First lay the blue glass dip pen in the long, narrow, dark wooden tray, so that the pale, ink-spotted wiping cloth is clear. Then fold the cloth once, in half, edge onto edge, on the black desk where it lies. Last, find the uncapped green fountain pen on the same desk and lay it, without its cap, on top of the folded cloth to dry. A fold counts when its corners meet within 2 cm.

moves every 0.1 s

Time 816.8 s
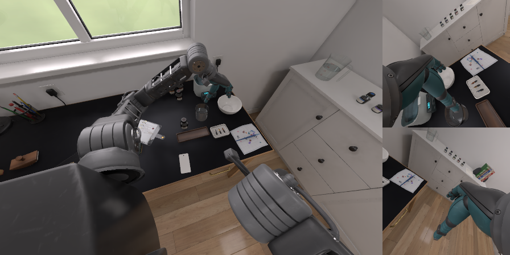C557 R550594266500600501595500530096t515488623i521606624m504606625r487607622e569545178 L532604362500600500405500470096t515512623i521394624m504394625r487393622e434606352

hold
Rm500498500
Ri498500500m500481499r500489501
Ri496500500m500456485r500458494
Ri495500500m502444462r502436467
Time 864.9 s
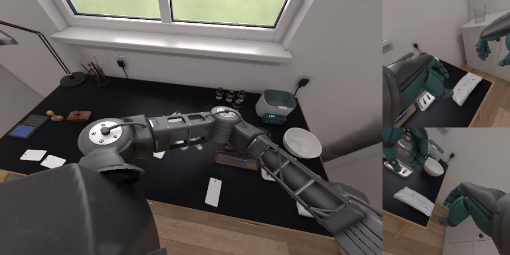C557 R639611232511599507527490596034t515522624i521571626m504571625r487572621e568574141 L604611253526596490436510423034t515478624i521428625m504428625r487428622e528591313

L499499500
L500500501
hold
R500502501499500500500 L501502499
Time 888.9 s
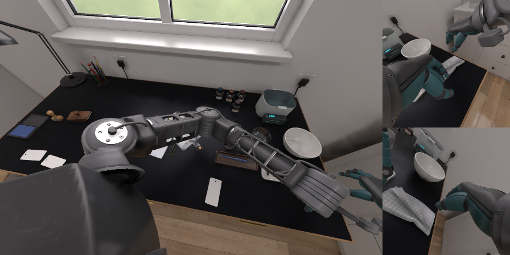C557 R643627267518598510529485594036t541551619i521602625m504602626r488603622e572582171 L599625257519590460430484431034t515478624i521428625m504428625r487428621e516605326

R503490496t501501499 L494496498
R502494498t498504497 L496498499
Rt494505497 L498499500
Rt495504498
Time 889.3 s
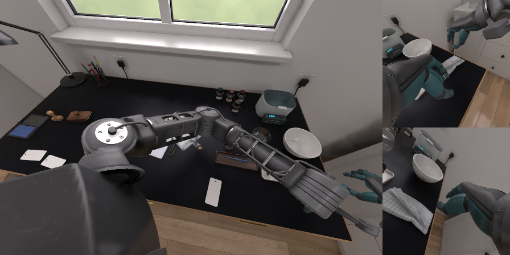C557 R644625266518598510529485594032t538555616i521602625m504602626r488603622e572581170 L598625257519590460430484431034t515478624i521428625m504428625r487428621e516605327

R500500499t497502499
R499501499t492483506i500494500m500495500r500495500
R497507498498499502500t479459509i500488500m500489500r500488500
R495515496497498505500i500489500m500489500
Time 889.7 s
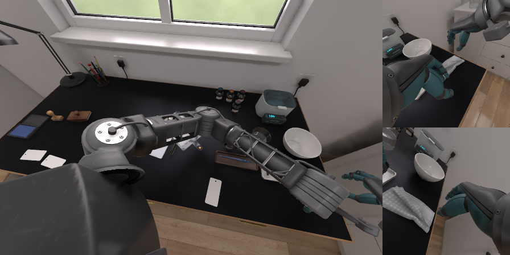C557 R643627265516598509529487595047t524531624i521593626m504595626r488595622e572581170 L598625257519590460430484431034t515478624i521428625m504428625r487428621e516605327

R494519496496498505500i500489500m500489500r500489500
R494520497496498505500t495488500i500489500m500488500r500488500
R496521498t499493499i500489500m500488500r500488500
R497520499t500501499i500499500m500499500r500494500
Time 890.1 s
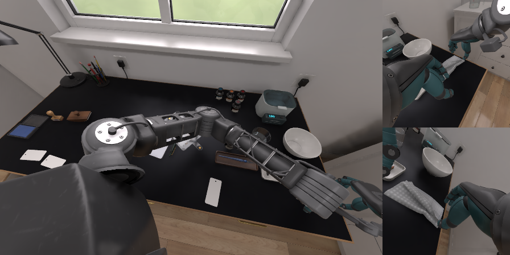C557 R641636264510599505527492596053t515512625i521580626m504581626r488581622e571584172 L598625257519590460430484431034t515478624i521428625m504428625r487428621e516605327

R499516499t501516497i499495499m500498499r500497500
R500512499t500504500i500496500m500497500r500499500
R501506500t501514498i500487499m500491499
Rt499493501i500501500m500498500
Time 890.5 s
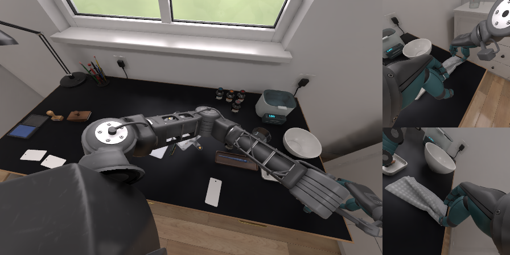C557 R641640264510599505527492596035t516524623i521573625m504576625r488580622e571587173 L598625257519590460430484431034t515478624i521428625m504428625r487428621e516605327

Ri500503500
hold
hold
Rt500498500
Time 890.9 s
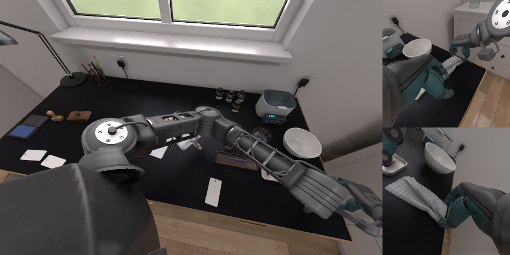C557 R641640264510599505527492596047t515516624i521578625m504579625r488580622e571587173 L598625257519590460430484431034t515478624i521428625m504428625r487428621e516605327

R500500500
Rt500505500i500495500m500495500r500495500
hold
Ri500495500r500495500
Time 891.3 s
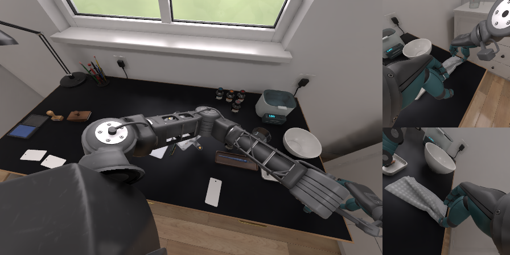C557 R641640264510599505527492596039t515520624i521574625m504574625r488575622e571587173 L598625257519590460430484431034t515478624i521428625m504428625r487428621e516605327

Rt500504500i500495500m500495500r500495500
Rt500504500i500495500r500495500
Rt500504500i500495500m500495500r500495500
Rt500504500i500495500m500495500r500495500
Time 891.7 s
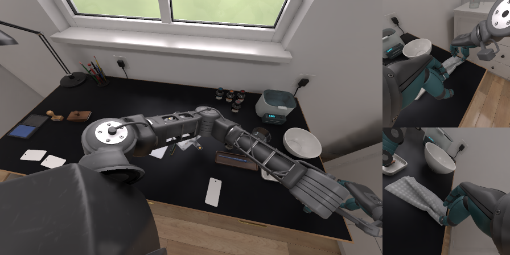C557 R641640264510599505527492596030t515524624i521568625m504569625r488570622e571587173 L598625257519590460430484431034t515478624i521428625m504428625r487428621e516605327

Rt500504500i500495500m500495500r500495500
Rt500504500i500495500m500495500r500494500
Rt500504500i500495500m500495500r500494500
Rt500505500i500495500m500495500r500494500
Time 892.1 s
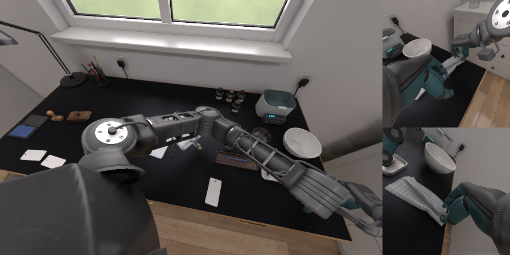C557 R641640264510599505527492596019t515528624i521562625m504563625r488563622e571587173 L598625257519590460430484431034t515478624i521428625m504428625r487428621e516605327

Rt500505500i500495500m500495500r500494500
Rt500505500i500495500m500495500r500494500
Rt500505500i500495500m500495500r500494500
Rt500505500i500495500m500495500r500494500
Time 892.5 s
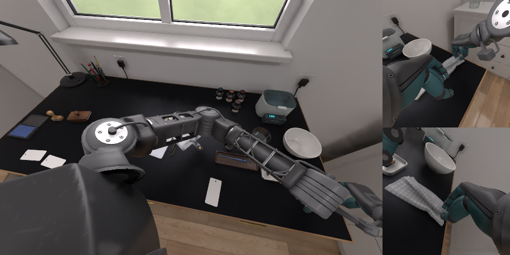C557 R641640264510599505527492596007t515534625i521556626m504557625r488555622e571587173 L598625257519590460430484431034t515478624i521428625m504428625r487428621e516605327

Rt500505500i500494500m500495500r500494500
Rt500505500i500494500m500495500r500494500
Rt500505500i500494499m500495500r500494499
Rt500505500i500495499m500495500
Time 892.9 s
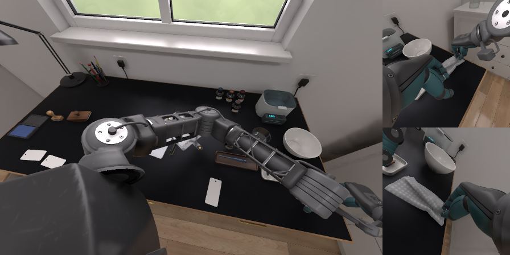C557 R641640264510599505527492596000t515538625i521551626m504551626r488548622e571587173 L598625257519590460430484431034t515478624i521428625m504428625r487428621e516605327

Rt500507500m500495500
Rt500508499
Rt501508497i499496498
Rt502523491i498487495m500493496
